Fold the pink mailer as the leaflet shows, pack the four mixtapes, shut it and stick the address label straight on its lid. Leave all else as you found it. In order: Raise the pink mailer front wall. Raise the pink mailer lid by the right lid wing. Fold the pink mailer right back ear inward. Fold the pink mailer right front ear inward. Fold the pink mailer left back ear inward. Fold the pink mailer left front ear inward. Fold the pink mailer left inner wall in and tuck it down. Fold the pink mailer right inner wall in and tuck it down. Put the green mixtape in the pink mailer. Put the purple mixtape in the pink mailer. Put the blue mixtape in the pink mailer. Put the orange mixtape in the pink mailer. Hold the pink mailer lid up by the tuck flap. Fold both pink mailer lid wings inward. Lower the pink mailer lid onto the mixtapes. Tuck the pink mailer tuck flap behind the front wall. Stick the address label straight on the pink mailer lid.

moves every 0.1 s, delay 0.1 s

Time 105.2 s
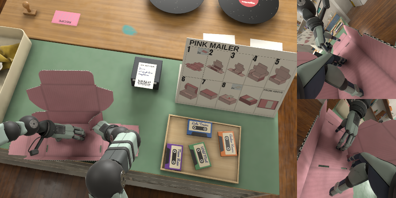C567 R460766321500600500423500563060t512490603i513589603m505537562r492534555e479664267 L427770319501600501400501491081t512510603i518412605m503410605r489410603e361682277

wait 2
Ri500499500
Ri500497501
Ri500496501
Ri500496501
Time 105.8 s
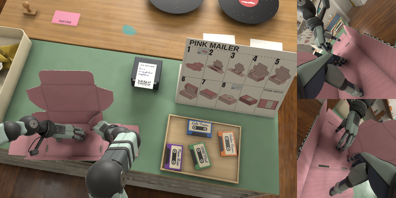C567 R460766321500600500423500563059t512490603i513586604m505537562r492534555e479664267 L427770319501600501400501491081t512510603i518412605m503410605r489410603e361682277

Ri500496501
Ri500496501
hold
Ri500498501
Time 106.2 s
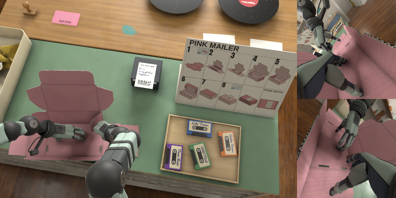C567 R460766321500600500423500563056t512490603i513580605m505537562r492534555e479664267 L427770319501600501400501491081t512510603i518412605m503410605r489410603e361682277

Ri500498501
Ri501498501
Ri501499500
Ri500501500
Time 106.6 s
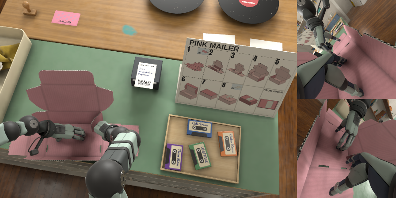C567 R460766321500600500423500563055t513490603i513578607m505537562r492534555e479664267 L427770319501600501400501491081t512510603i518412605m503410605r489410603e361682277

Ri500502499
Ri500503499
Ri500503499
Lm500503501
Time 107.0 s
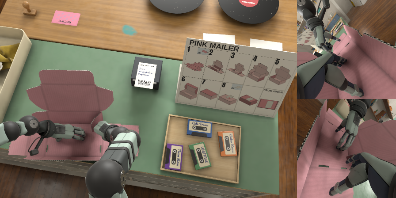C567 R460766321500600500423500563055t513490603i513579606m505537562r492534555e479664267 L427770319501600501400501491081t512510603i518412605m503410605r489410603e361682277

hold
hold
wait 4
R507496498500498500500
R515492496500495500500i499501500
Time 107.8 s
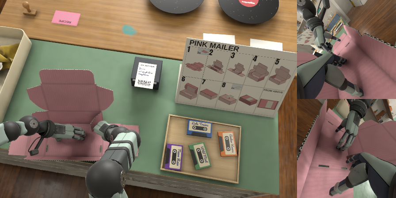C567 R461766321500600500422500563056t513490603i513580606m505537562r492534555e480664267 L427770319501600501400502491081t512510603i518412605m503410605r489410603e361682277

R524486492500493500500
R529481487501491500500i499505499
R534474481501488502500i500507499
R536471475501487503500i500507498
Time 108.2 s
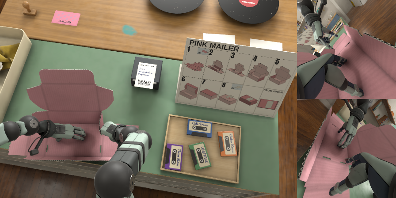C567 R471759317500600501416499554058t513490603i512583605m505537562r492534555e489659263 L427770319502600501400502491081t512510603i518412605m503410605r489410603e361682277

R533476469502487504500
R528485463502486504500
R521496456501486504500
R515505453501487504500 Lm501502500
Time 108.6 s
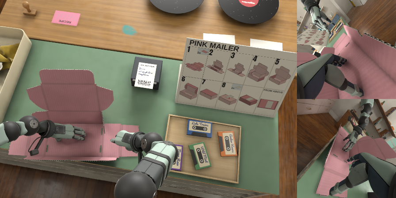C567 R484751303494600503407493536060t513490603i512589604m505537562r492534555e500654257 L427770319501600501400501491081t512510603i518412605m503411605r489410603e361682277

R505515462501489504500
R497522476500492504500
R493527488499494502500
R493526494500496501500
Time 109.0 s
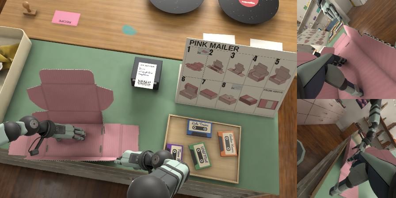C567 R485758290487599503403487522060t513490603i512589604m505537562r492534555e504658260 L427770319501600501400501491081t512510603i518412605m504411605r489410603e361682277

R495516497500498501500 Lm500501501
hold
hold
hold
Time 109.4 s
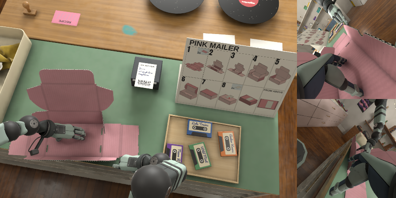C567 R484764289486599502403486519060t513490603i512589604m505537562r492534555e505661263 L427770319501600501400501491081t512510603i518412605m504411605r489410603e361682277

hold
hold
hold
hold
hold
Lm499501501
hold
hold
hold
hold
hold
hold
Lm500501500
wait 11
Lm500501501
R500501501
R499506506
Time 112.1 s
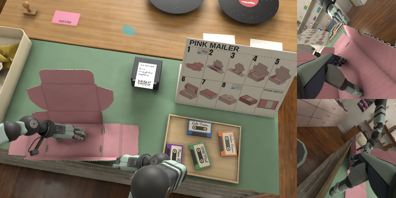C567 R484764289486599502403486519060t513490603i512589604m505537562r492534555e505662263 L427770319501600501400501491081t512510603i518412605m503410605r489410603e361682277

R498510511
R498508515500499499500
R499504517500497499500
R500500516500496498500
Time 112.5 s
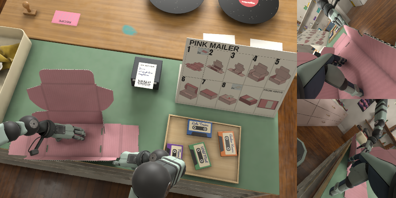C567 R483767294487599502403487518060t513490603i513589604m505537562r492534555e505666267 L427770319501600501400501491081t512510603i518412605m504411606r489410603e361682277

R500499516500495498500
R498499518500495497500
R496499520500494497500
R493498521500493497500
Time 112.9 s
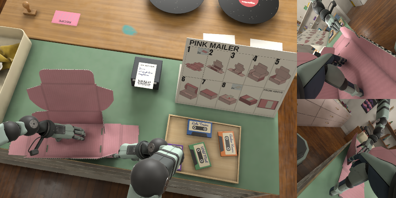C567 R483767302490600500401490511060t513490603i513589604m505537562r492534555e504668269 L427770319501600501400501491081t512510603i518412605m503411606r489410603e361682277

R490498520500492497500
R487499517500491497500
R483498515501490498500
R481498512501489498500i500501499 Lm499500500
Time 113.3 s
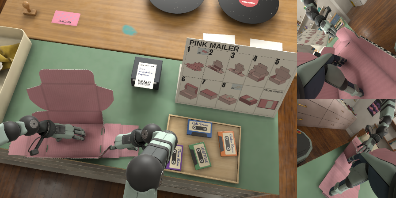C567 R479767310495600499400495498060t513490603i513588604m505537562r492534555e500672272 L427770319501600501400502491081t512510603i518412605m503411606r489410603e361682277

R481498510500489498500i500501499
R480498506500489498500i500500499
R480498504501489498500i500499501
R480499501501490498500i500498501
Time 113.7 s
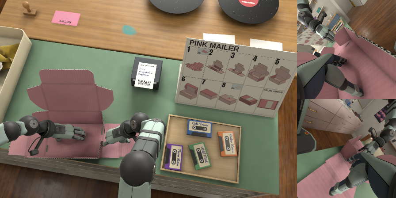C567 R470766314498600499402498481059t512490603i513586603m505537562r492534555e495675275 L427770319501600501400501491081t512510603i518412605m503410605r489410603e361682277

R482499499501491498500i500496501
R485500497500492499500i500496501 Lm500501500
R490502496500494499500i500497501
hold
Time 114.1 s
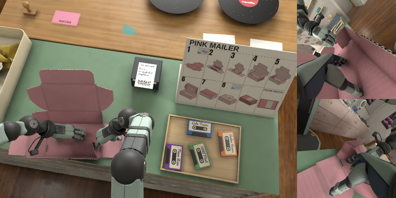C567 R463766314500600499405500469056t512490603i513581605m505537562r492534555e490676276 L427770319501600501400501491081t512510603i518412605m503410605r489410603e361682277

R499500498i500499500
hold
Lm500501501
hold
